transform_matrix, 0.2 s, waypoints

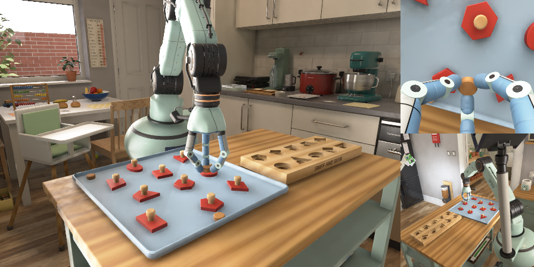R 515 -225 965, 0 -1 -100, 12 99 -1, 20, tips 0 -17 146, 16 9 146, -16 9 146. Base. Camera 1022 -637 1224, -76 59 -26, 61 79 0
matrix: -0.993 0.119 0.004 0.515 0.119 0.993 -0.008 -0.225 -0.005 -0.008 -1.000 0.965; gripper: 0.020; thumb: 0.000 -0.017 0.146; index: 0.016 0.009 0.146; middle: -0.016 0.009 0.146
base: 0.000 0.000 0.000

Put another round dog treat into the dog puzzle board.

matrix: -0.991 0.134 0.001 0.511 0.134 0.991 0.000 -0.172 -0.001 0.000 -1.000 0.964; gripper: 0.005; thumb: 0.000 -0.009 0.143; index: 0.005 0.003 0.141; middle: -0.006 0.004 0.141
